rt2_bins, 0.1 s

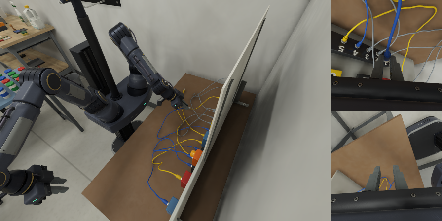R 315 -564 1072, 11 28 -96, -93 38 0, 25. L 503 87 982, 53 37 -76, -57 82 0, 12. Base. Camera 753 -469 1652, -39 53 -76, 85 53 -6

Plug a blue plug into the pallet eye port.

0 128 128 128 128 128 128 196 136 111 132 128 128 114 254 128 128 128
